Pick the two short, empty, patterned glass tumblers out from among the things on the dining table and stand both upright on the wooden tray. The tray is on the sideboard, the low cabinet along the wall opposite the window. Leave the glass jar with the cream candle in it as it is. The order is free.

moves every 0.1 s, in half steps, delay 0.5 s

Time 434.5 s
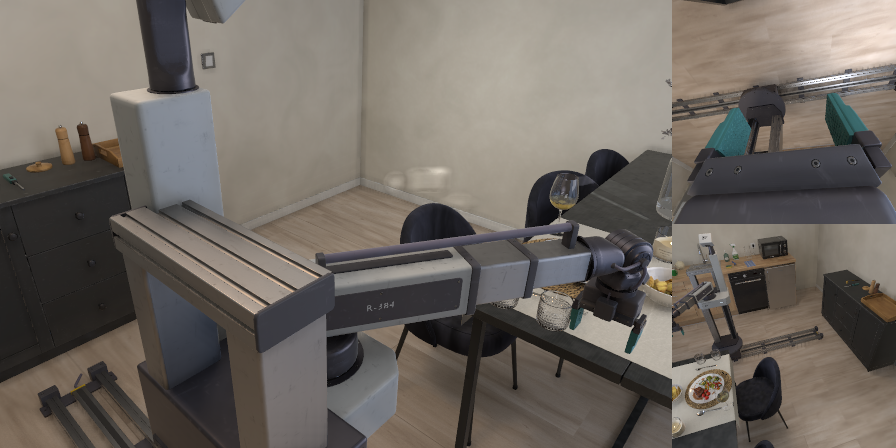C525 R634657453499600499572500431094e610607448

hold
R502500504
R503500510
R505500522
R506500536
R506500555
R507500571
R510500585
R514500597
R515500605
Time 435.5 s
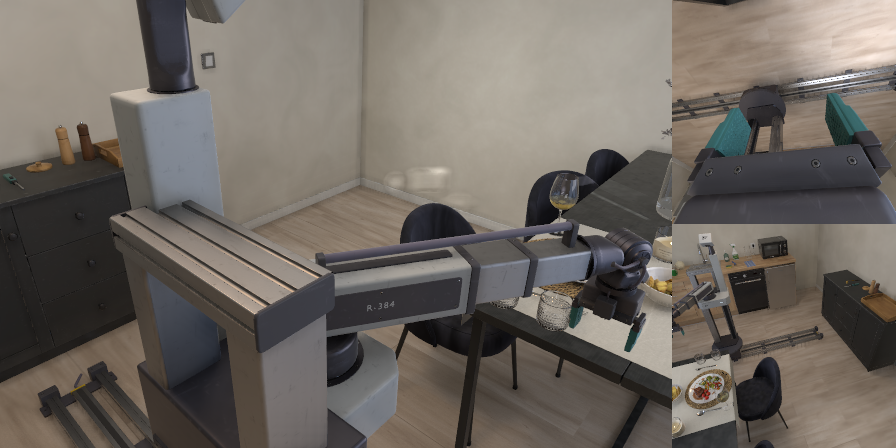C525 R635657455499600499572500431094e611607451

R515500607
R513500605
R513500607
R513500607
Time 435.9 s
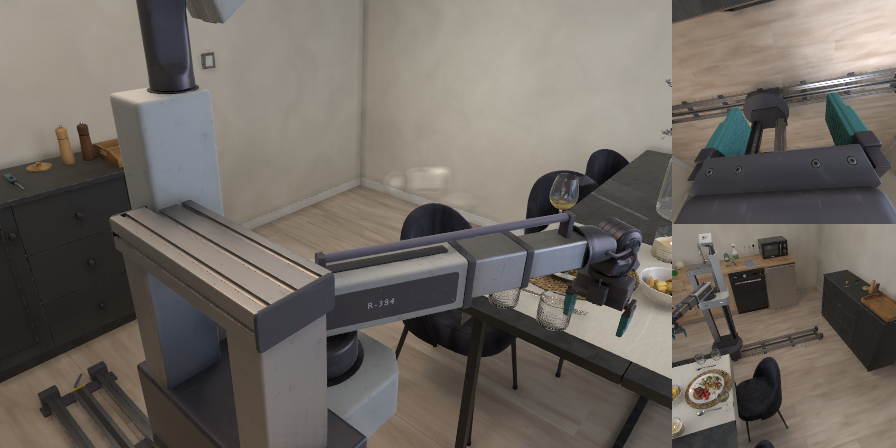C525 R637657470499600499572500431094e614607464

R515500609
R515500603
R514500593
R511500577
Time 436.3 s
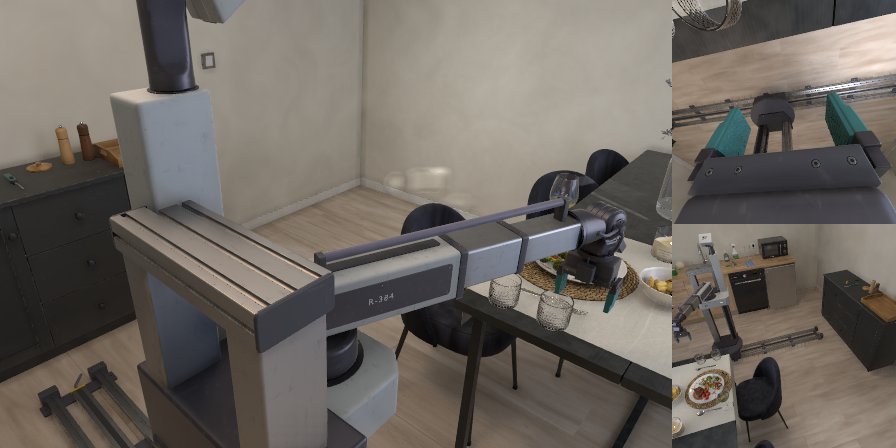C525 R639657488499600498572500431094e617607478

R510500563
R507500545
R504500528
R503500516
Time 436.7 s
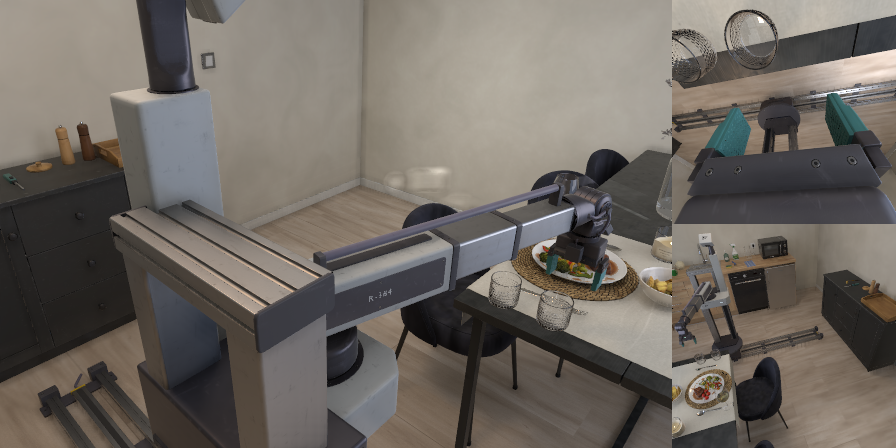C525 R642657510499600498572500431094e622607500

hold
hold
hold
hold
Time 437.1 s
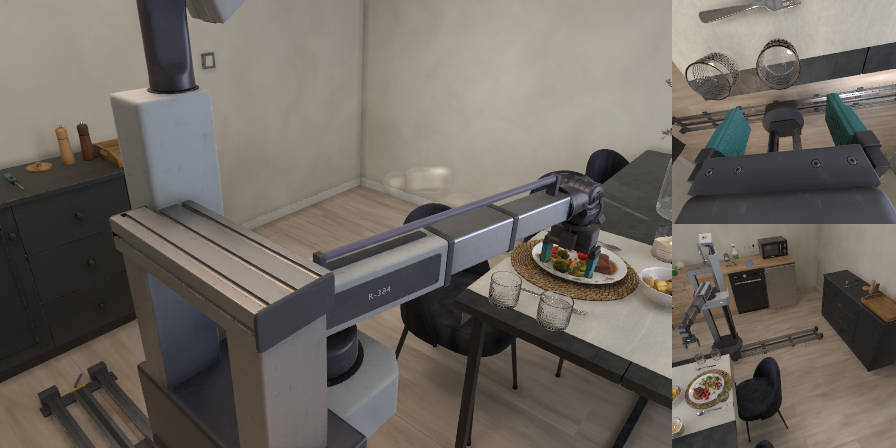C525 R644657521499600499572500431094e624607509

R500508500e500508500
R500520500e500520500
R500536500e500536500
R500548500e500544500
R500560500e500550500
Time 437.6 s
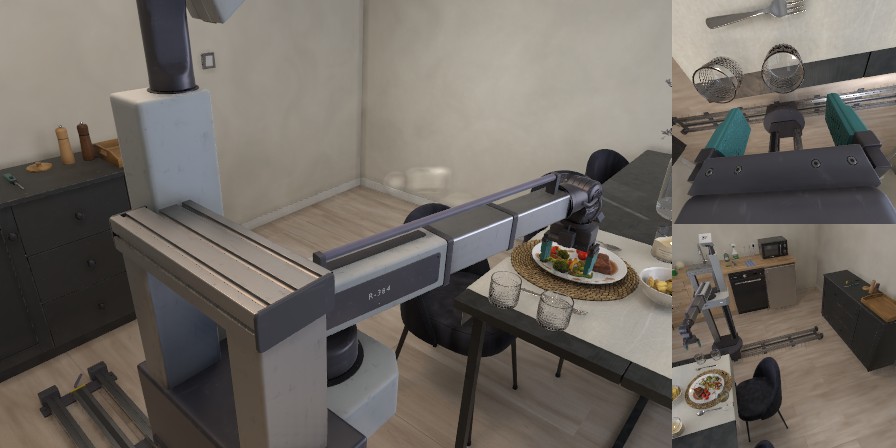C525 R644657523499600499572500431094e624607510

R500564500e500550500
R500564500e500550500
R500564500e500550500
R500564500e500550500
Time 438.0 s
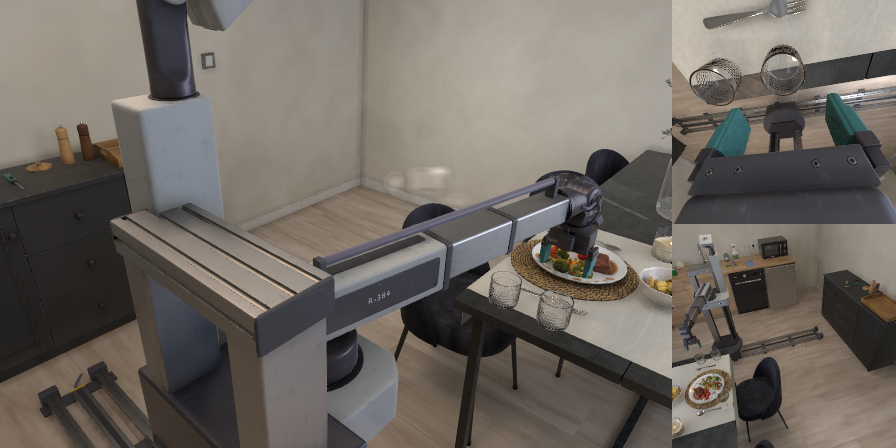C525 R644662523499600499572500431094e624613510

R500564500e500550500
R500564500e500550500
R500562500e500550500
R500562500e500550500
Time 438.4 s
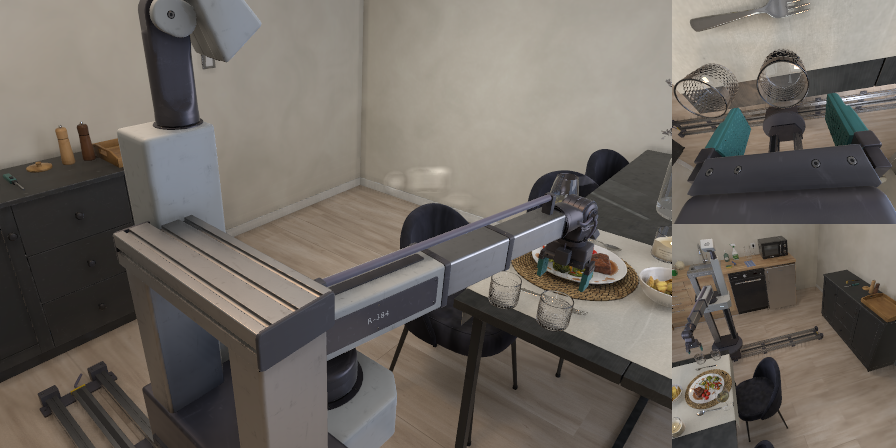C525 R644670523499600499572500431094e624621510

R500564500e500550500
R500560500e500550500
R500550500e500550500
R500536500e500536500
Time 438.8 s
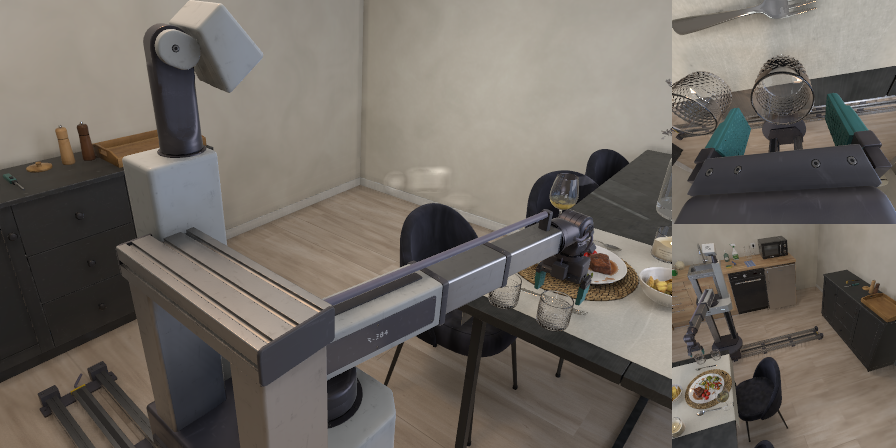C525 R644682523499600499572500431094e624633510

hold
hold
hold
hold
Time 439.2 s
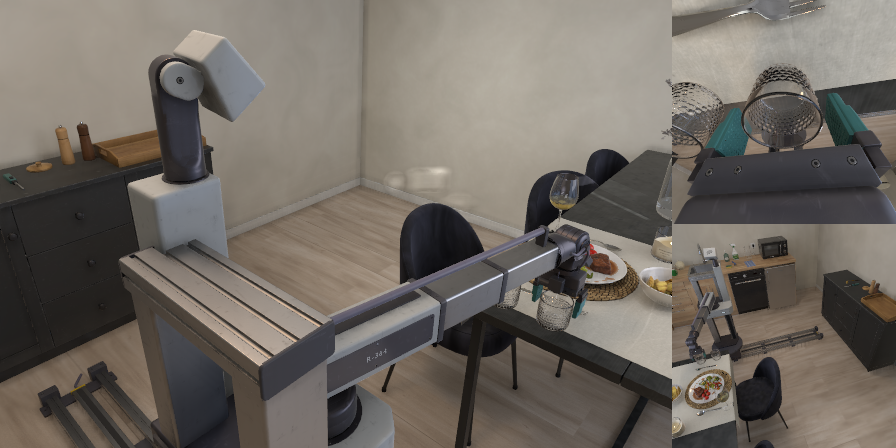C525 R644690523499600499572500431094e624641510

R500500500500500500460
R500500500500500500460
R500500500500500500460
hold
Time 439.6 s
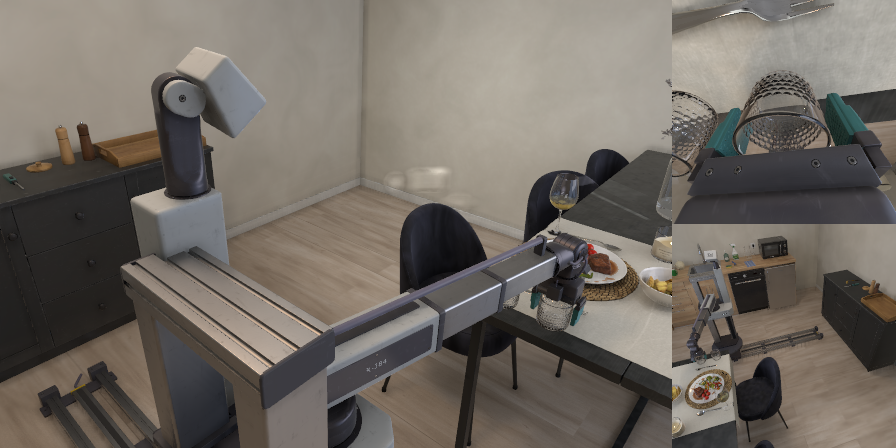C525 R644695523499600499572500431094e624645510

R500500500500500500460
R500500500500500500490
R500500500500500500490
R500500500500500500490
hold
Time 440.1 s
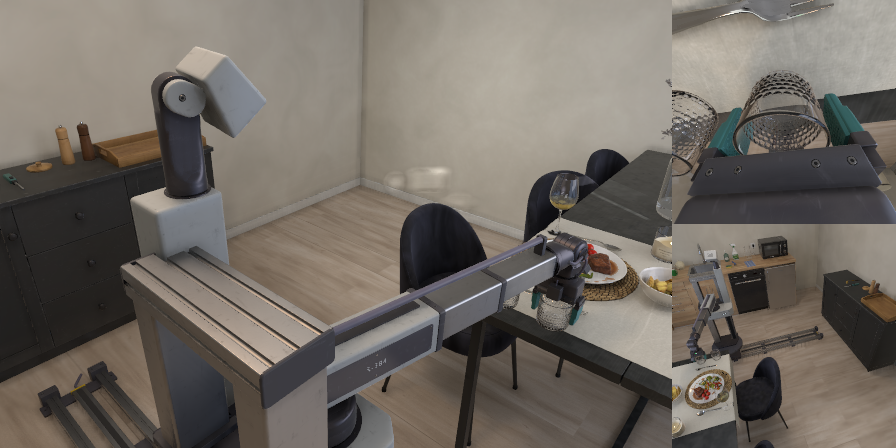C525 R644695523499600499572500431082e624645510

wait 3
R500498500
R500492500e500492500
R500478500e500478500
R500462500e500464500
R500448500e500454500
R500438500e500450500
R500434500e500450500
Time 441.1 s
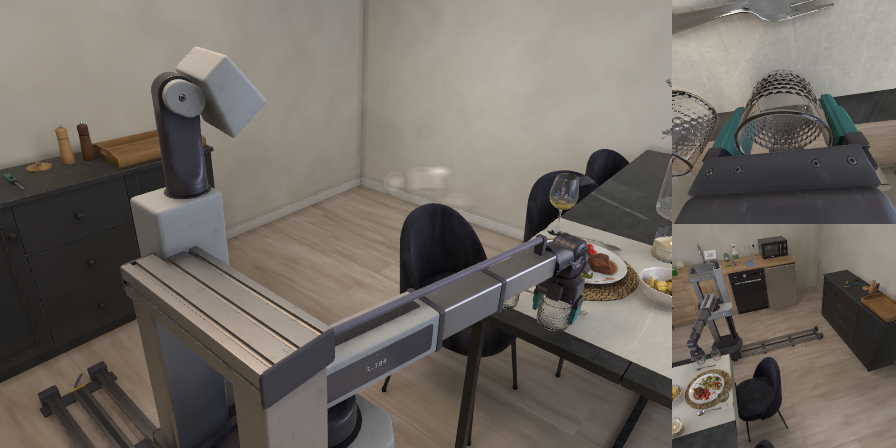C525 R644695523499600499572500431081e624645510

R500434500e500450500
R500436500e500450500
R500434500e500450500
R500434500e500450500
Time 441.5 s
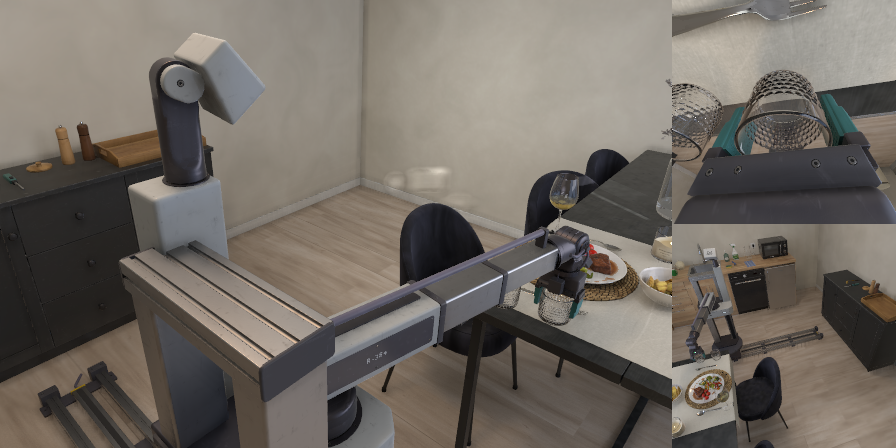C525 R644688523499600499572500431081e624636510

R500434500e500450500
R498436500e500450500
R498436500e500450500
R500436500e500450500
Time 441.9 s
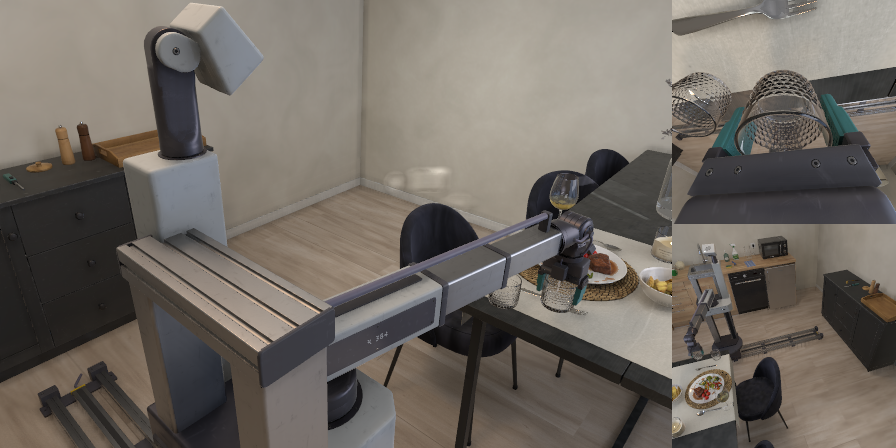C525 R644678523499600499572500431081e624627510

R500440500e500450500
R500452500e500454500
R500468500e500468500
R500486500
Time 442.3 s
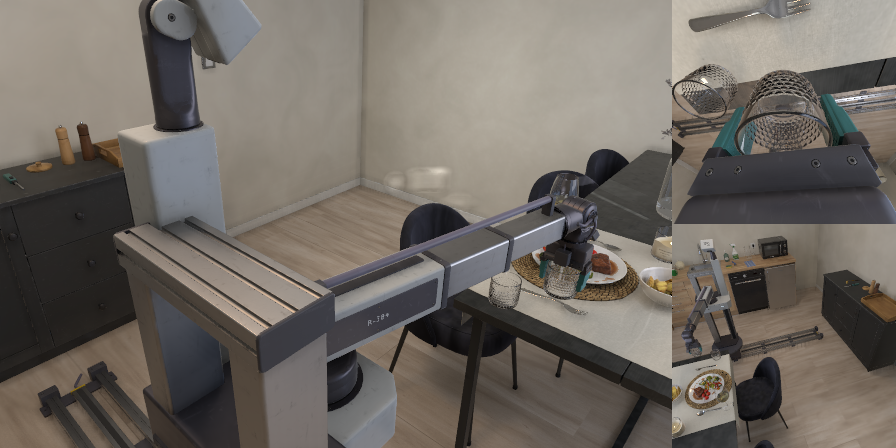C525 R644668523499600499572500431081e624617510

hold
hold
hold
hold
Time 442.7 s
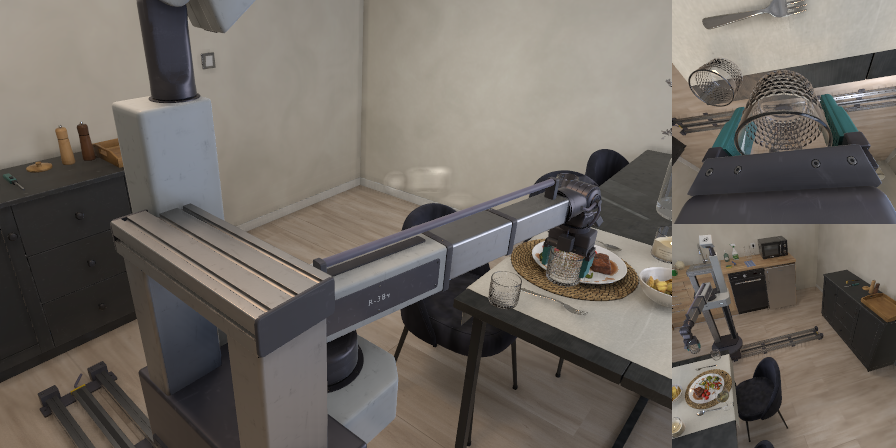C525 R644658523499600499572500431081e624608510

B500502500
B500505500
B500509500
B500514500
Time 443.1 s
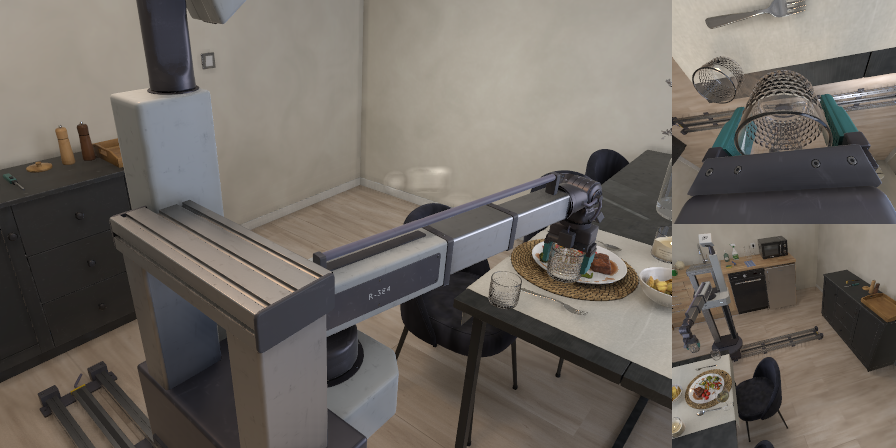C525 R644657523499600499572500431081e624608510

B500518500
B500522500
B500526500
B500530500
B500533500
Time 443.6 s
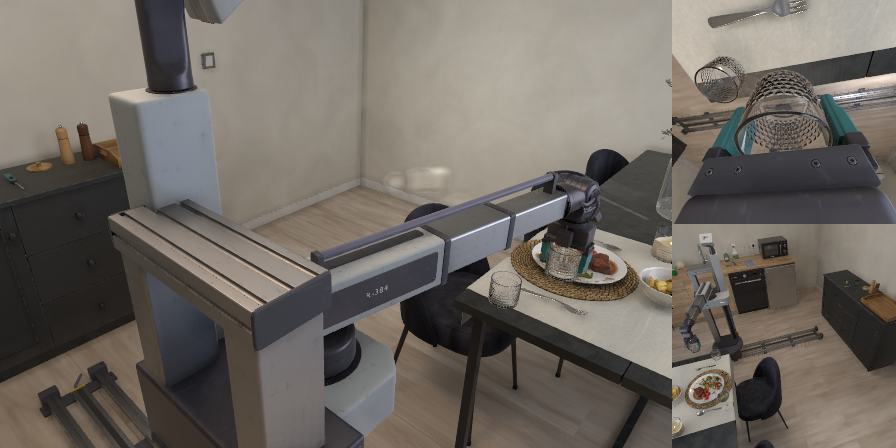C525 R642657525499600499572500431081e621608512

B500537500
B500541500
B500544500
B500548500
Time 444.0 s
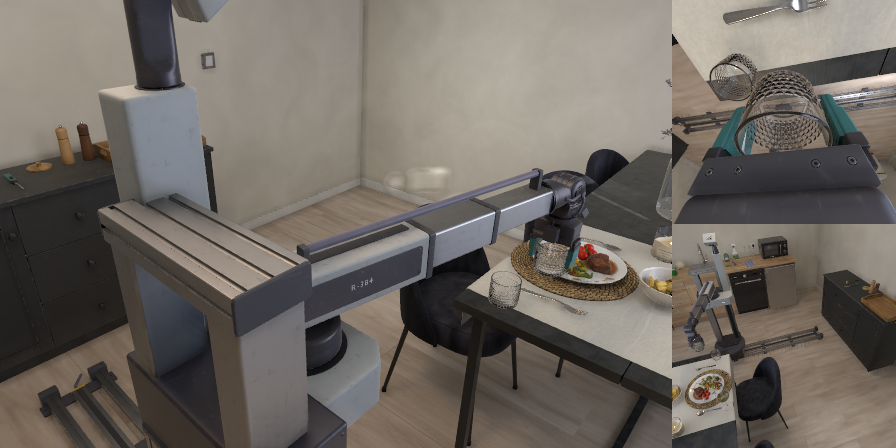C525 R635657531499600499572500431081e614608519

B500551500
B500554500
B500557500
B500560499
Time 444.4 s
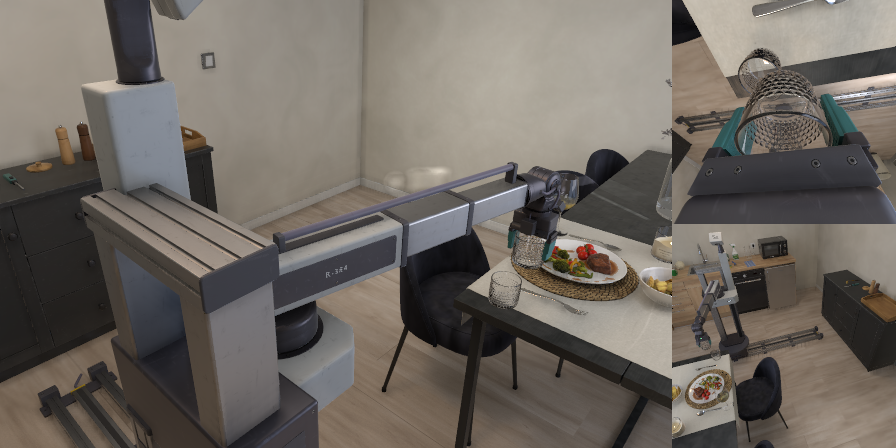C525 R625657541499600499572500431081e605608527

B500563499
B500564500
B500567500
B500569500
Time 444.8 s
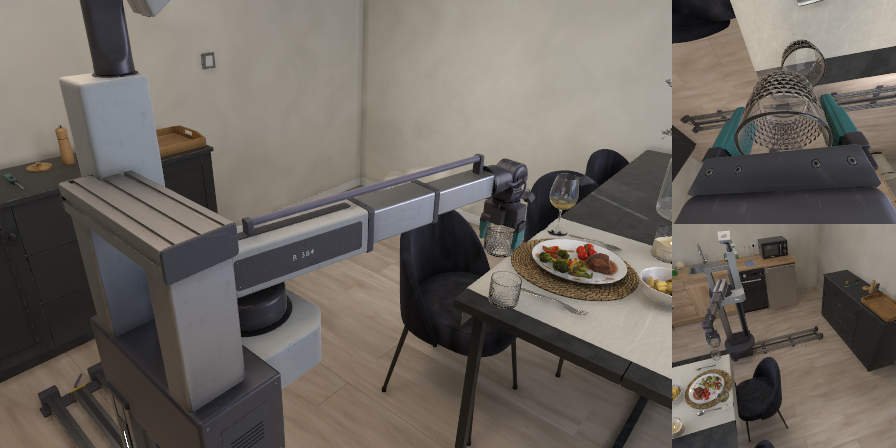C525 R610657556499600499572500431081e589608542

B500571500
B500573500
B500574500
B500576500
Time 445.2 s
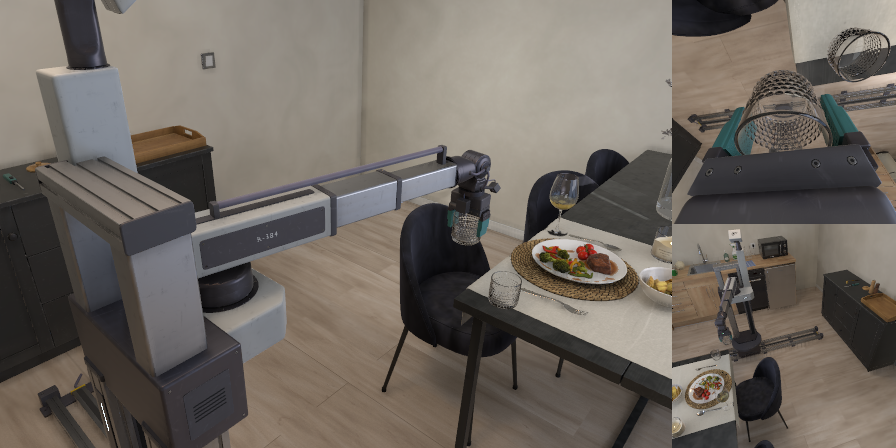C525 R588657576499600499572500431081e565608565

B500577500
B500577500
B500577500
B500579499
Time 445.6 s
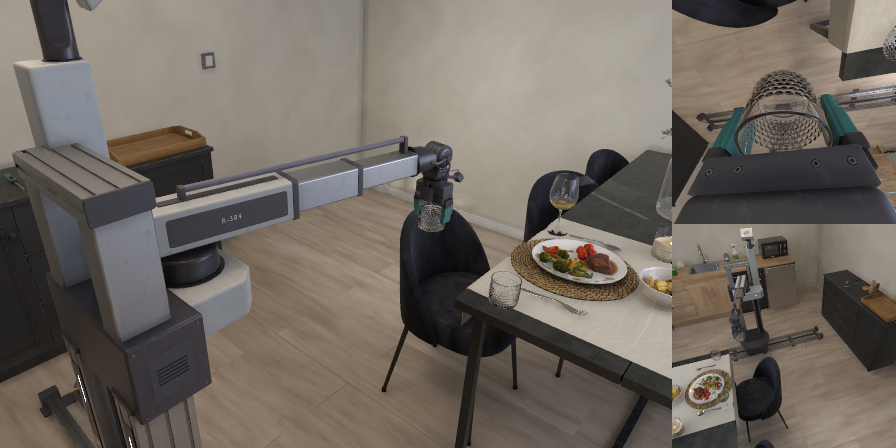C525 R566657596499600499572500431081e543608586

B500579499
B500579500
B499578500
B499578500
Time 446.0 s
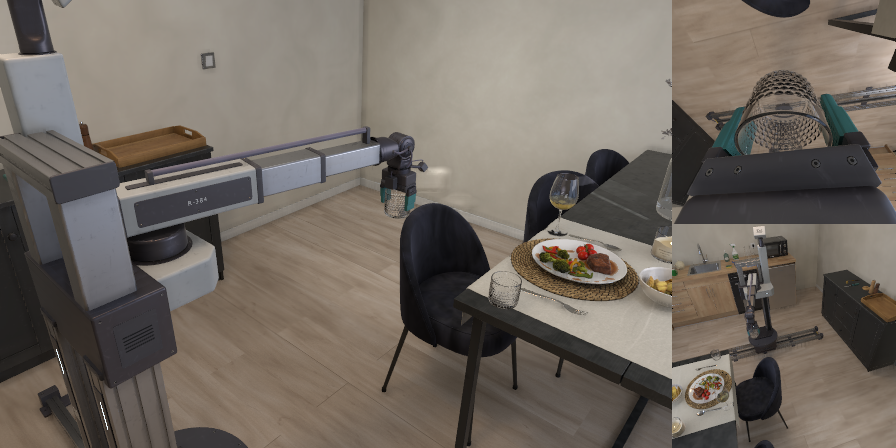C525 R543657618499600499572500431081e519608608

B500577500
B500576500
B500575500
B500575500
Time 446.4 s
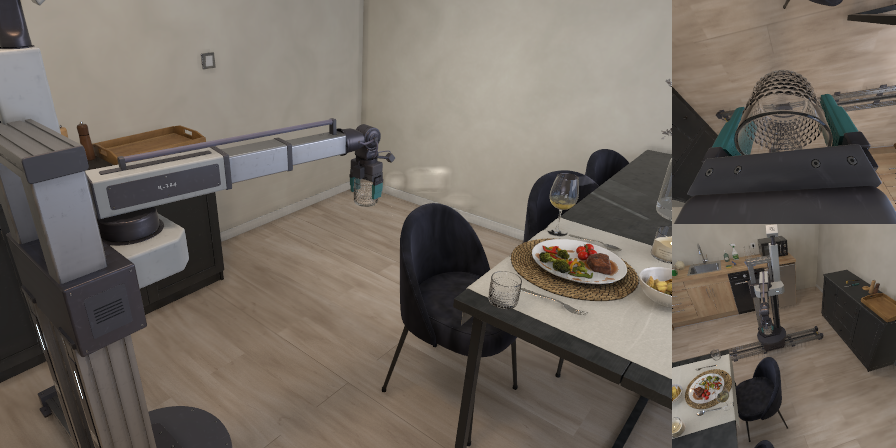C525 R522657638499600499572500431081e501608625

B500573500
B500570500
B500568500
B500566500
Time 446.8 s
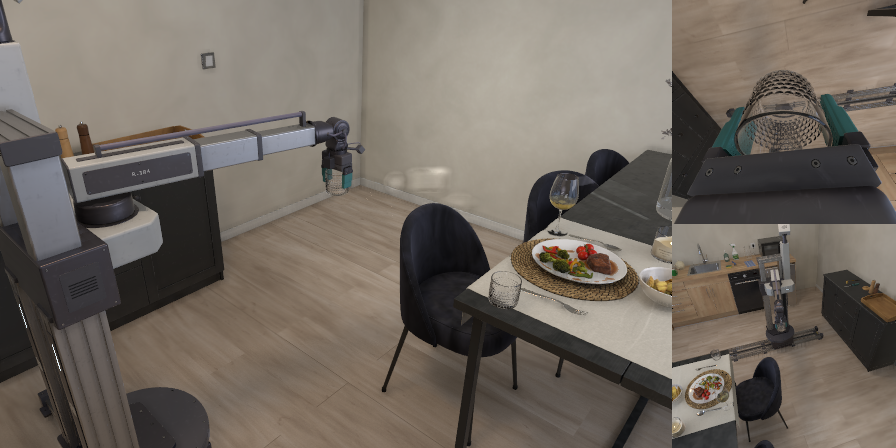C525 R498658661499600499572500431081e478608647

B500563499
B499561499
B499559500
B500555500
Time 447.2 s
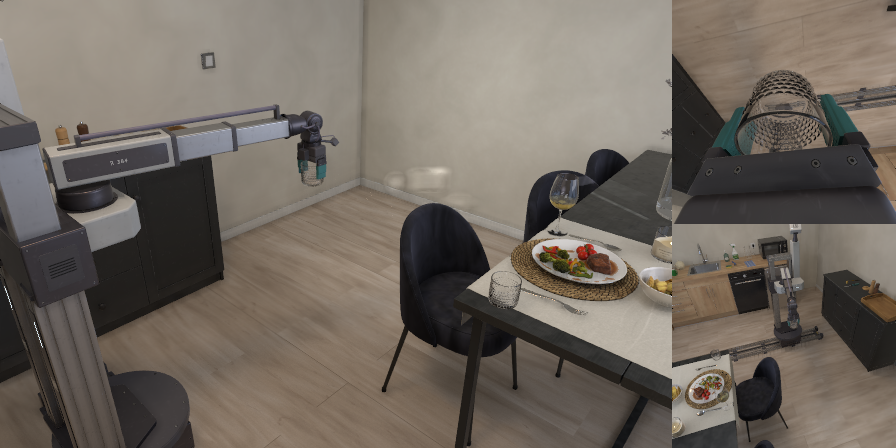C525 R473657684499600499572500431081e450608673

B500552500
B500549500
B500546500
B500543500
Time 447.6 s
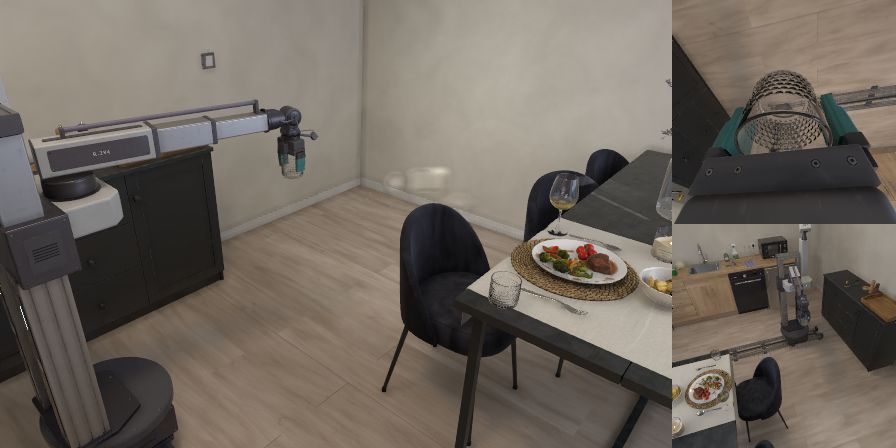C525 R454657702499600499572500431081e431608691

B500539500
B500535500
B500531500
B500528500
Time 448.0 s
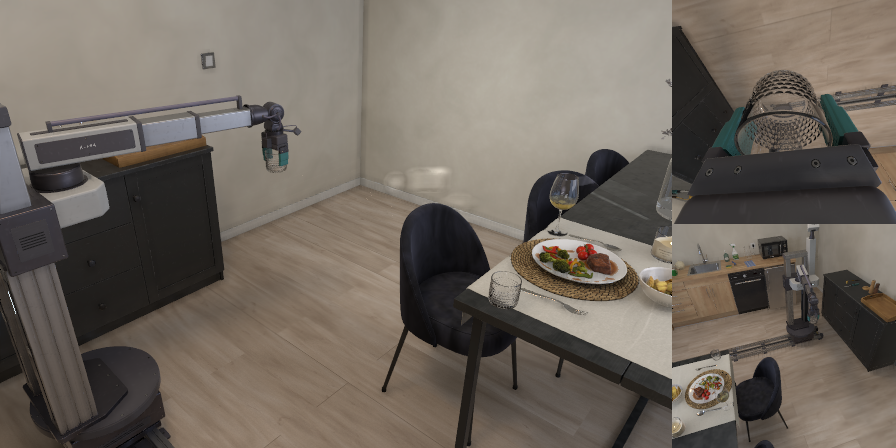C525 R438657717499600499572500431081e416608705

B500524500
B500520500
B500516500
B500510500
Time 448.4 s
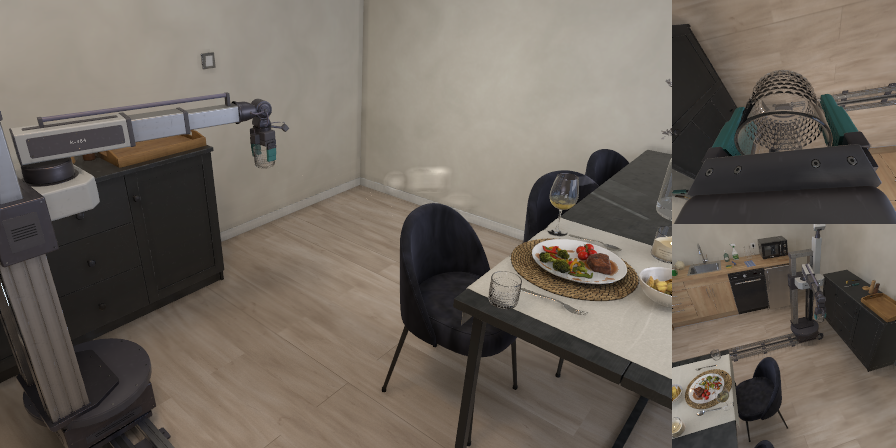C525 R428657727499600499572500431081e407608714

hold
hold
hold
hold
